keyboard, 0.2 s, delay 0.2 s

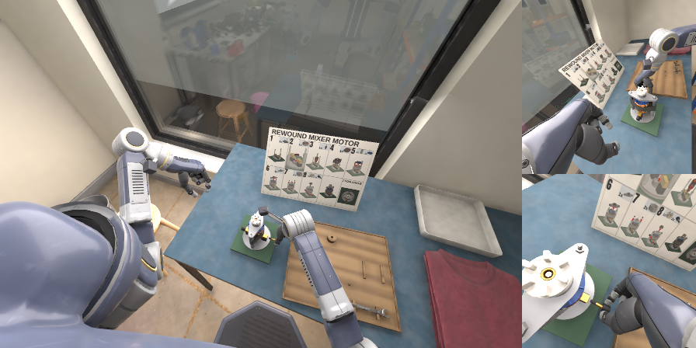R 63 711 271, -30 91 -27, 36 37 85, 3, tips 15 34 124, 16 58 126, 7 45 62, -10 43 56, -22 42 51. L -197 535 366, 17 94 -30, -87 -1 -50, 13, tips 15 -27 125, 15 -66 126, 7 -43 74, -10 -41 66, -21 -39 60. Base. Camera 764, 0 77 63, 100 0 0

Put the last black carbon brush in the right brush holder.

R> a2 r1 w1 x3
